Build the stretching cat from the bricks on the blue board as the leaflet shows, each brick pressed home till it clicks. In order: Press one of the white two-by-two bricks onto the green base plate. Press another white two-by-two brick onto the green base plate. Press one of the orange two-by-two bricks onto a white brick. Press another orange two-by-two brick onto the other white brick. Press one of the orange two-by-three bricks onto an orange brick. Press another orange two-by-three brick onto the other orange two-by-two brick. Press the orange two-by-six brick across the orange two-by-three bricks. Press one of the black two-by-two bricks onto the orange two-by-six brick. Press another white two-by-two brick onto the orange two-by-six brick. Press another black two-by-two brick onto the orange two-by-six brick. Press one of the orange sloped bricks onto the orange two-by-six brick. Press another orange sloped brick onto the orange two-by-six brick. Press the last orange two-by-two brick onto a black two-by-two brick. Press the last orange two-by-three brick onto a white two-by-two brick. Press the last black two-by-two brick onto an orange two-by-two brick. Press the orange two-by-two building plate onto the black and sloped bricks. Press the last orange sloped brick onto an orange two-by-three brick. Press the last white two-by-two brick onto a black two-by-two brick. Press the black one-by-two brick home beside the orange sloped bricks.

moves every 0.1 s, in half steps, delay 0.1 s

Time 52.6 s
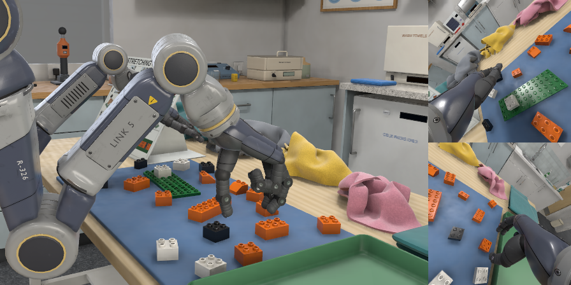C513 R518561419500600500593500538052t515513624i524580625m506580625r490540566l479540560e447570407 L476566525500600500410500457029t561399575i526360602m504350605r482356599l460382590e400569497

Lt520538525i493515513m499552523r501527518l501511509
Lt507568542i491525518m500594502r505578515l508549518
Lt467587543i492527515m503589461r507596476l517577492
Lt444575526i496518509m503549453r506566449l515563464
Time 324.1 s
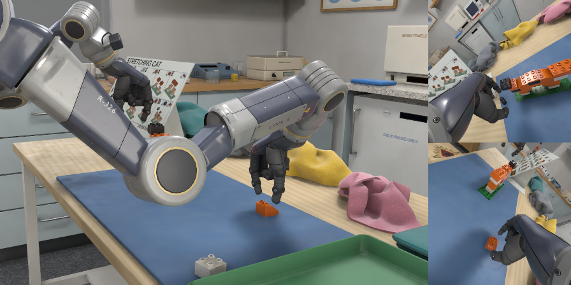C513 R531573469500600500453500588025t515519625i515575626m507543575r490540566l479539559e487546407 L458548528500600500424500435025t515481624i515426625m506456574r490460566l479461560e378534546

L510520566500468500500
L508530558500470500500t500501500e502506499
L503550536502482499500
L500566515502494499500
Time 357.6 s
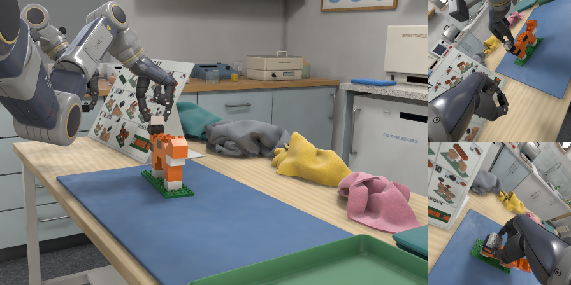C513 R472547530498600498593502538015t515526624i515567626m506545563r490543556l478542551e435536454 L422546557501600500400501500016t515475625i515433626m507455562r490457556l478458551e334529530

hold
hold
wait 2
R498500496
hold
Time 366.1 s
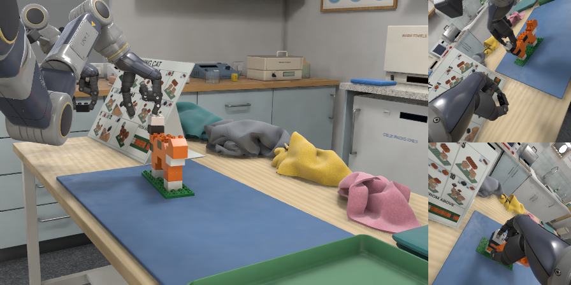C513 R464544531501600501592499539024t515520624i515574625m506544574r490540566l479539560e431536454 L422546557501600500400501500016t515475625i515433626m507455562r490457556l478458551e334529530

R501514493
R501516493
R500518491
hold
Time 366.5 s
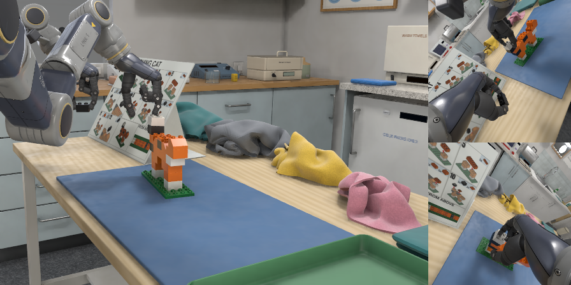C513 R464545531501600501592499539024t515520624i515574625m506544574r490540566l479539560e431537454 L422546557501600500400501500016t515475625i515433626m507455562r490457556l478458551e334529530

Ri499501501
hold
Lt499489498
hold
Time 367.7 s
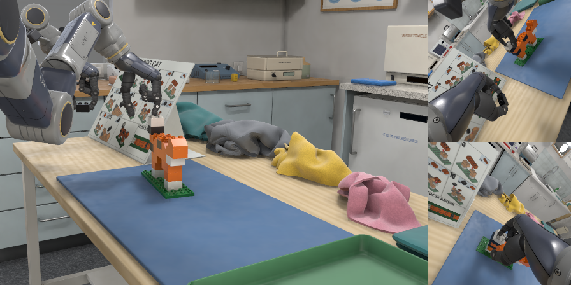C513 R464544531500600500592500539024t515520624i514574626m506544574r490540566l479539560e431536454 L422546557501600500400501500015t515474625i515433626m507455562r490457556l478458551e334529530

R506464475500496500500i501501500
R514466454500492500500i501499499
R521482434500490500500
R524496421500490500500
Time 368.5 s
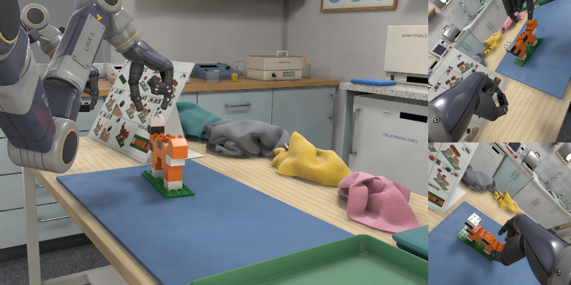C513 R472538508500600501587499549024t515520624i515574625m506544574r490540566l479539560e435546447 L422546557501600500400501500015t515474625i515433626m507455562r490457556l478458551e334529530

R532498415500490500500 L508498483500498500500
R530500416500488500500 L517498468500496500500
R529504419498486501500 L527498453500492500500e505496506
R530508421498484501500 L537496440500490500500
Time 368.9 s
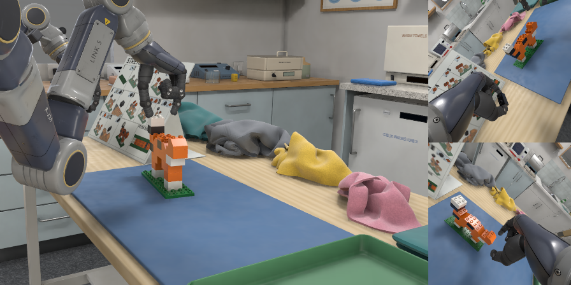C513 R480538488500600501581500558024t515520624i515574625m506544574r490540566l479539560e439553440 L425546552501600500400501497015t515474625i515433626m507455562r490457556l478458551e334529530

R530510421500480500500e505518476 L542498428500488500500
R533514422500480500500e489512485 L546500422500488500500
R534514424500482500500e485504496 L548496421500488500500
R536514425498482501500e483494510 L548494421500488500500
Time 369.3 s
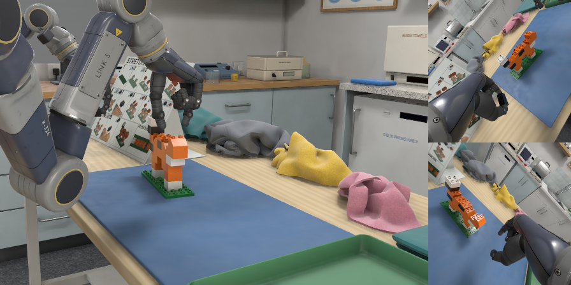C513 R486540472500600501573500568024t515520624i515574625m506544574r490540566l479539560e440557435 L434545539501600500401501489015t515474625i515433626m507455562r490457556l478458551e338528534

R537512422497480499500e478474534 L549494419500486500500
R537510422499480498500e476452559 L549494419500486500500
R535514423500482500500e484432571 L553496422500486500500
R532516424498482501500e502416574 L559496425500486500500
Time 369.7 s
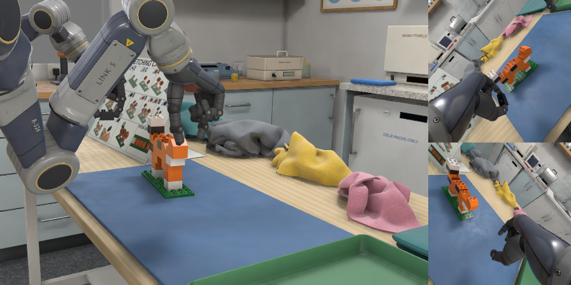C513 R496543454500600501561499579024t515520624i515574625m506544574r490540566l479539560e436551442 L446544520500600500402500478015t515474625i515433626m507455562r490457556l478458551e353524545

R527512433497484499500e519412566 L566496431500488500500
R521506444497486499500e530416552 L571498438499488498500
R516502458497490499500e531434534 L572500441499488498500
R508502470499494498500e524456520 L575500447500488500500
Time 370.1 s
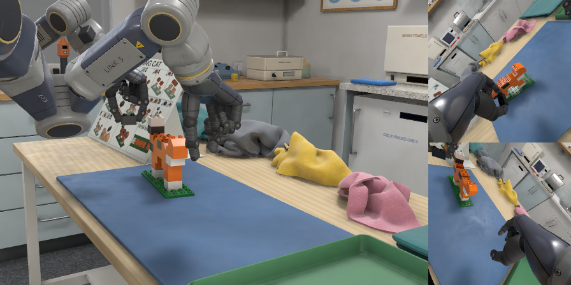C513 R501546442499600501553500585024t515520624i515574625m506544574r490540566l479539560e439532456 L460544507500600500405500470015t515474625i515433626m507455562r490457556l478458551e382518553

R503500483 L579500460500490500500
L578500478499492498500
L565506497499494498500
R497500499500498500500 L549514511501496497500
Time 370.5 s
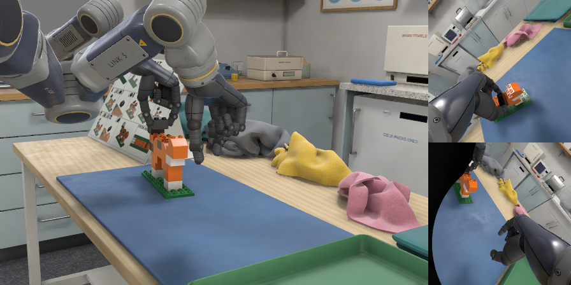C513 R502546438500600500551500586024t515520624i515574625m506544574r490540566l479539560e442527458 L477544499500600499407500463015t515474625i515433626m507455562r490457556l478458551e406516549

L528520509
L510524502e496508500
L502518499
L497510499
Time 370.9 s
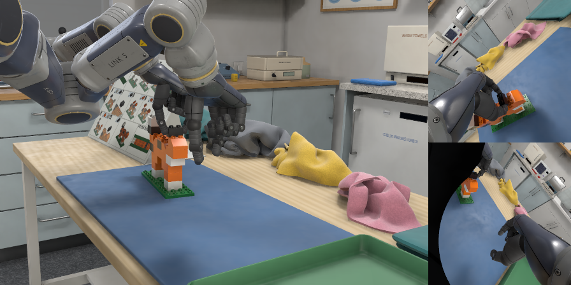C513 R502546438500600500550500587024t515520624i515574625m506544574r490540566l479539560e443527458 L485549501501600500408501461015t515474625i515433626m507455562r490457556l478458551e409517547

L499506498
L499504498
hold
hold
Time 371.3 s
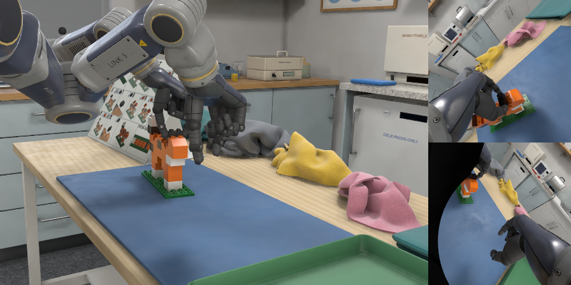C513 R502546438500600500550500587024t515520624i515574625m506544574r490540566l479539560e442527458 L485551501501600500408501461015t515474625i515433626m507455562r490457556l478458551e408518547

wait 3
L498500496t502487497i502512497
L498502495
L497504493
L497504493
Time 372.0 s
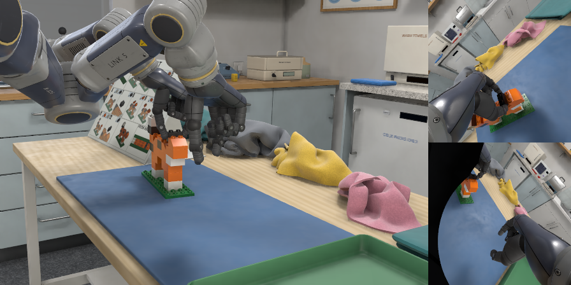C513 R502546438500600500550500587024t515520624i515574625m506544574r490540566l479539560e442527458 L484551500501600500408501461015t515474625i515433626m507455562r490457556l478458551e408518547

hold
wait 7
L499500498
L499502498
hold
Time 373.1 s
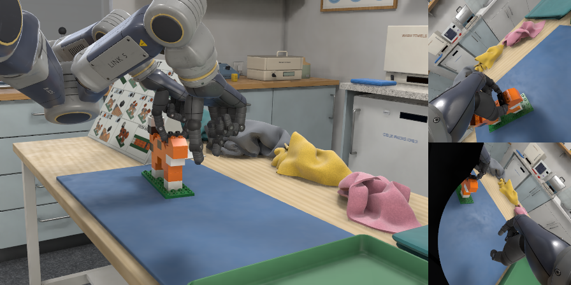C513 R502546438500600500550500587024t515520624i515574625m506544574r490540566l479539560e442527458 L484552500501600500408501461015t515474625i515433626m507455562r490457556l478458551e408519547

hold
L498500496
hold
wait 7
L499500498
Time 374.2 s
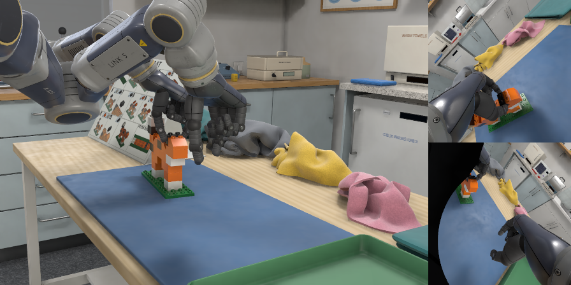C513 R502546438500600500550500587024t515520624i515574625m506544574r490540566l479539560e442527458 L484552499501600500408501461015t515474625i515433626m507455562r490457556l478458551e408519547

hold
L498502501
hold
L497502499
hold
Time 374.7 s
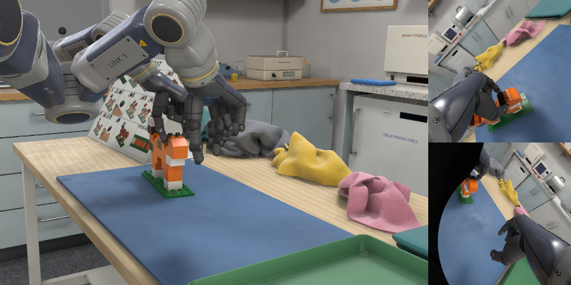C513 R502546438500600500550500587024t515520624i515574625m506544574r490540566l479539560e442527458 L484553500501600500408501461015t515474625i515433626m507455562r490457556l478458551e408519547

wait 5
L499502498
L499506498
L499508498
L499508498
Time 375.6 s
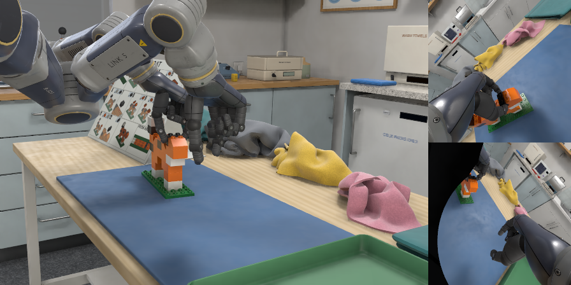C513 R502546438500600500550500587024t515520624i515574625m506544574r490540566l479539560e442527458 L484553500501600500408501461015t515474625i515433626m507455562r490457556l478458551e408520547

hold
hold
hold
hold
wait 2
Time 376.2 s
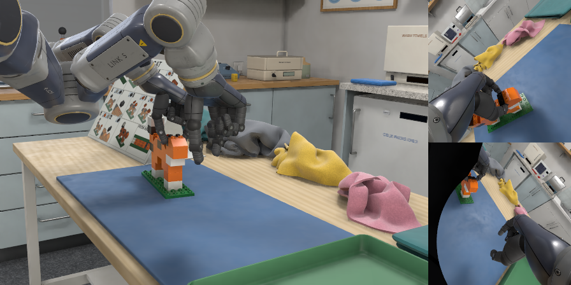C513 R502546438500600500550500587024t515520624i515574625m506544574r490540566l479539560e442527458 L484554500501600500408501461015t515474625i515433626m507455562r490457556l478458551e408520547

hold
hold
L498506496
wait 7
L499500498500500500500
hold
L499500498
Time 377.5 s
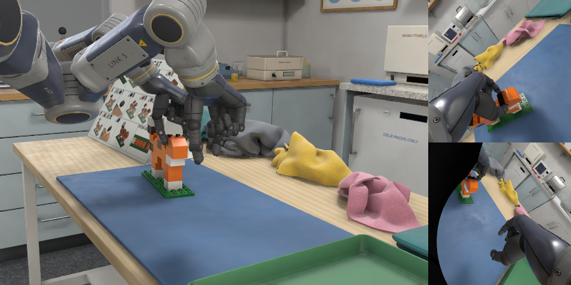C513 R502546438500600500550500587024t515520624i515574625m506544574r490540566l479539560e442527458 L484554499501600500408501461015t515474624i515433626m507455562r490457556l478458551e408520547

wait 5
Lt501491498i501509498
Lt500497500i500503500
Lt500501500i500499500
Lt500502500i500498500
Lt500503500i500497500
Lt500504500i500496500m500500501
Lt500506500i500493500m500501505r500501502l500500503
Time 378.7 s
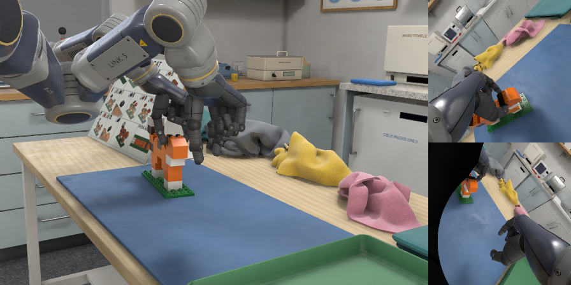C513 R502546438500600500550500587024t515520624i515574625m506544574r490540566l479539560e442527458 L484554500501600500408501461019t515477625i515430626m507455562r490457556l478458551e408520547

Lm500502507r500502506l501502505
Lm500502507r500501504l501503506
Lm500500506r500502506
L499498498m500499504l500500502
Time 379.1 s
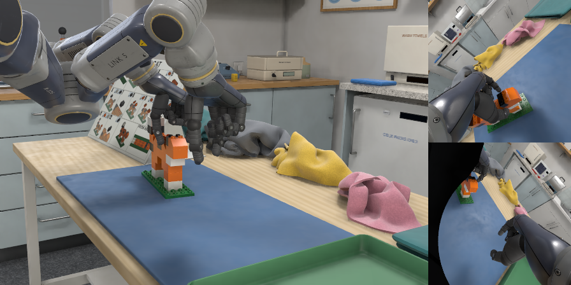C513 R502546438500600500550500587024t515520624i515574625m506544574r490540566l479539560e442527458 L484554500501600500408501461027t515482625i515423626m507458570r490458561l479461557e408520547

Li500501500l500500502
L499496498m500500502r500500502
L497488497
L497476497
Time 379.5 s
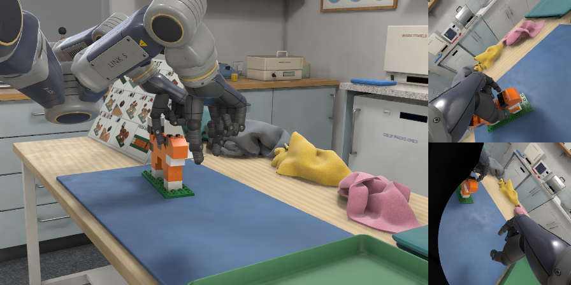C513 R502546438500600500550500587024t515520624i515574625m506544574r490540566l479539560e442527458 L484553500501600500408501461027t515483625i515424626m507457574r490460565l479461559e408520547

L493454499501500502500
L482440499
L458446504500504500500e481474515
L433460508498506501500
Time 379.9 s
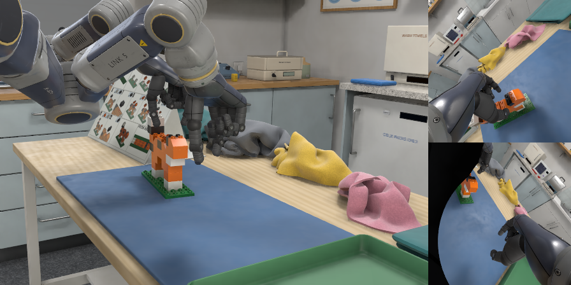C513 R502546438500600500550500587024t515520624i515574625m506544574r490540566l479539560e442527458 L481543500501600500408501461027t515483625i515424626m507457574r490460566l479461559e410516548

L419476510499508503500
Rt500496500i500504500 L414488512501508502500t500503500i500496500
L414494519501508502500t500504500
Rt500495500i500505500 L420498532501508502500e395518510
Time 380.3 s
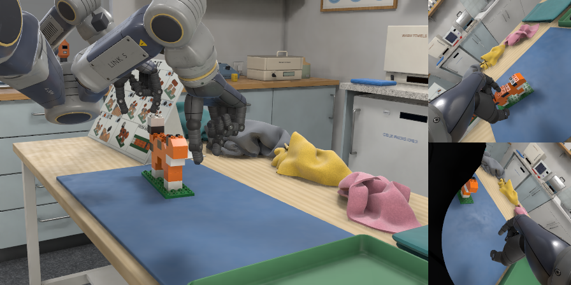C513 R502546438500600500550500587027t515518624i515576625m506544574r490540566l479539560e443527458 L463538503500600500406500467030t515484625i515422626m507457574r490460566l479461559e397515552

Rt500495500i500505500 L428502550501510502500t500505500i500495500
Rt500495500 L435506564498514501500
Rt500493500i500506500 L440508571498516501500t500507500i500493500
Rt500496500i500503500 L444508571500514500500t500505500i500496500e383534454
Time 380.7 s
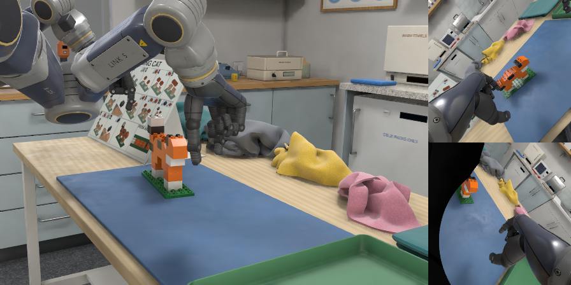C513 R502546438500600500550500587036t514512624i515582625m506544574r490540566l479539560e443527458 L448539515500600499403500476038t515489625i515416626m507457574r490460566l479461559e369522551

Rt500493500i500507500 L450508570503512501500t500507500i500493500
Rt501496500i501504500 L452506570501514502500t500506500i500494500
Rt501492500i501508500 L451504572500514500500t500507499i500493499
Rt500496500i500504500 L452506574500514500500t500507499i500494499
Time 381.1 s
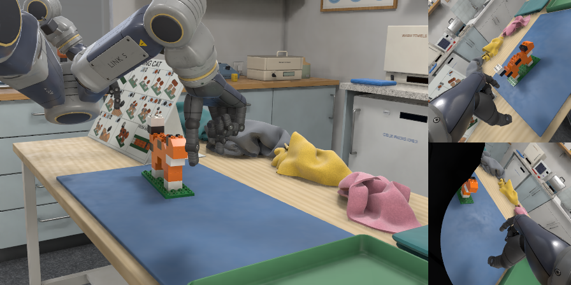C513 R502546438500600500550500587045t515505624i515588625m506544574r490540566l479539560e443527458 L438541529499600500401499484049t515497625i515409626m507457574r490460566l479461559e347530540

Rt500492500i500508500 L454506569501514502500t500507500i500494500e464506468
Rt500496500i500504500 L456506559503512501500
Rt500492500i500507500 L461506550503510501500t500505500i500495500
Rt500495500i500504500 L467504543500508500500t500505499i500496499
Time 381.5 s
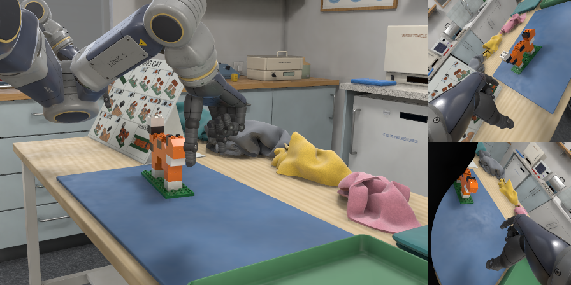C513 R502546438500600500550500587058t515497625i515597625m506544574r490540566l479539560e442527458 L428542545500600500400500494061t515505624i515401626m507457574r490460566l479461559e338532532

Rt500492498i500507498 L474502534500506500500t500506498i500495498
L481500522501504502500t500504499
Ri500504499
L497498499
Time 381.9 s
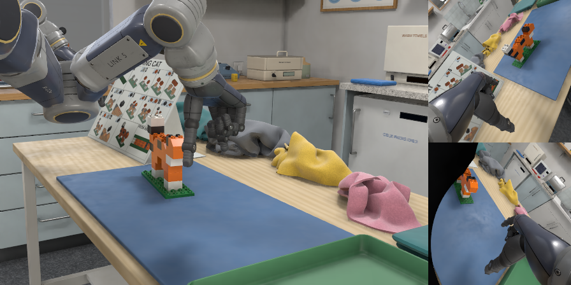C513 R502546438500600500550500587071t515488623i515605624m506544574r490540566l479539560e442527458 L421543553499600500400499500070t515512623i515399625m507457574r490460566l479461559e337533530

L499498498502500499500
hold
hold
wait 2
R494500511500506500500t500505502i500495502e474482511
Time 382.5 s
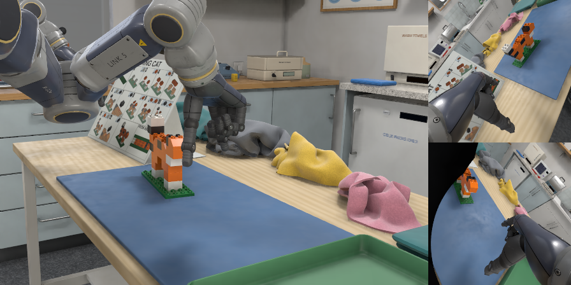C513 R502546438500600500550500587072t515488623i515606624m506544574r490540566l479539560e442527458 L421543554500600500400500500069t515512623i515399625m507457574r490460566l479461559e337533530

R488498527500510500500t500509502i500491502e445466520 Le497494503
R479494542500514500500i500498501e419458519
R472492554500520500500t500511501i500496501m500500498r500500498l500500498e400466507
R467492568500524500500t500504500i500495500m500500501r500501500l499500500
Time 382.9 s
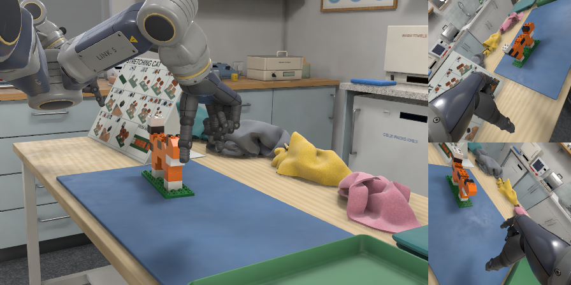C513 R500546444500600500556500583061t515495625i515599625m506544574r490540566l479539560e432520461 L421543554499600500400499500069t515512623i515399625m507457574r490460566l479461559e336532530

R465490579500524500500t500506499i500491500r500500501l500500501
R466492581500524500500t500508499i500491499r500500501l500500501e398506467 L500498496
R467494578499526498500t500510500i500490500
R468492576499526498500t500505500i500489500
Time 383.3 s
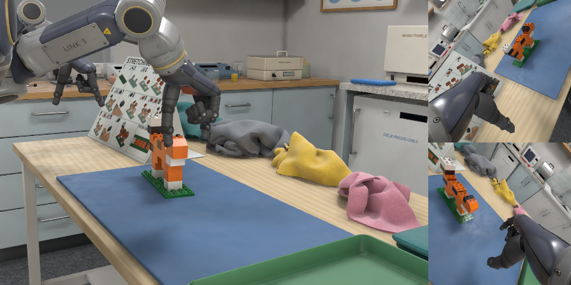C513 R493544459499600500568500573050t515503625i515592626m506544574r490540566l479539560e408520457 L421543554500600500400500500069t515512623i515399625m507457574r490460566l479461559e336532530

R470492575500526500500t500504500i500496500m500500499r500500499l500500499
R468492576502526499500t500502500i500499500r499500500
R468492576502526499500t500509500i500495500r500500501e468498483
R468492571502528499500t500509500i500495500r500500501
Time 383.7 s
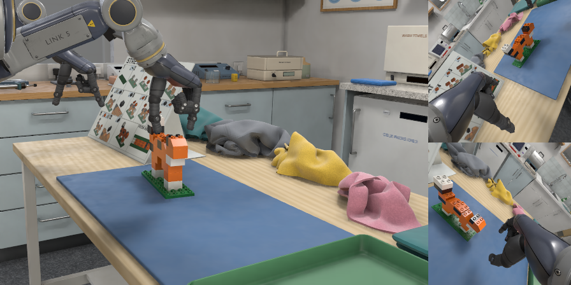C513 R485543479500600499583500556037t515511624i515582626m506544574r490540566l478539559e396521450 L421543553499600500400499500069t515512623i515399625m507457574r490460566l479461559e336532530

R472492565502526499500t500503500i500495500m500500501l500500501
R475500553501518502500t500503500i500496500
R481510537501510502500i500495499m500499500r500500499l501500500
R491518519t500502500i500498500
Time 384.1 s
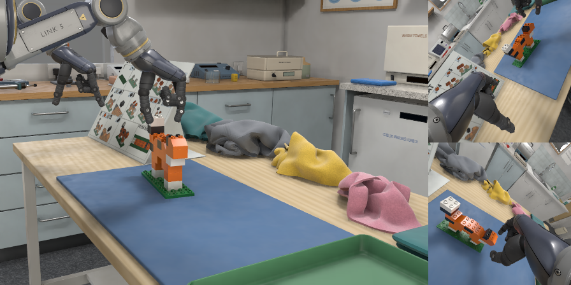C513 R480541492500600500591500541027t515518624i515576626m506544574r490540567l478539560e393521449 L421543553500600500400500500069t515512623i515399625m507457574r490460566l479461559e336532530

R496522506t500503500i500496500m500500499e498508495
R499518498t500501500i500501500m500501500
R501508497t500499500
R501502497t500499500m500500501
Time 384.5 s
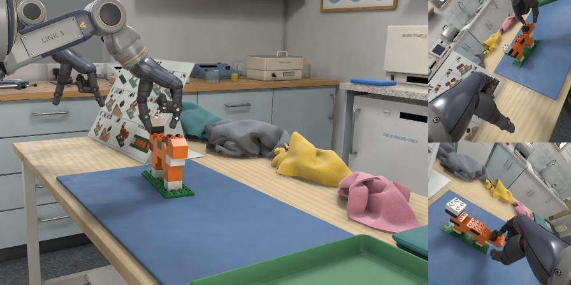C513 R478546497500600500592500539022t515521625i515572625m506543574r490540566l479539559e393523448 L421543553500600500400500500069t515512623i515399625m507457574r490460566l479461559e336532530

hold
hold
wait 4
R499504498
R499512498
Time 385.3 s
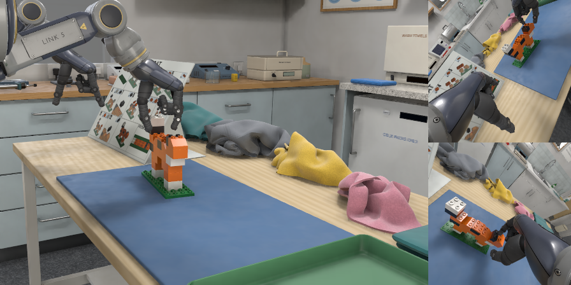C513 R478546497500600500592500539024t515520625i515574625m506544575r490540566l479539559e393523448 L421543553500600500400500500069t515512623i515399625m507457574r490460566l479461559e336532530

R498518496
R500520496
R501516497
R498514496
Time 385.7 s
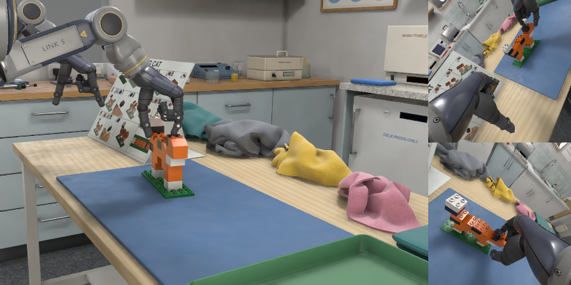C513 R478550497500600500592500539023t515520625i515573625m506544575r490540566l479539559e393525447 L421543553500600500400500500069t515512623i515399625m507457574r490460566l479461559e336532530

hold
hold
Ri499501501
R498510496i499502502
hold
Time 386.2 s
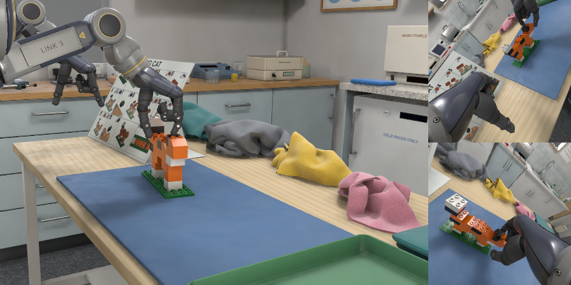C513 R478550497501600501592498539023t515520625i515573625m506544575r490540566l479539559e393526446 L421543553500600500400500500069t515512623i515399625m507457574r490460566l479461559e336532530

hold
hold
R500512496i500503500
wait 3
R501502497498500501500i500504501
R500504496499500503500
R500502496
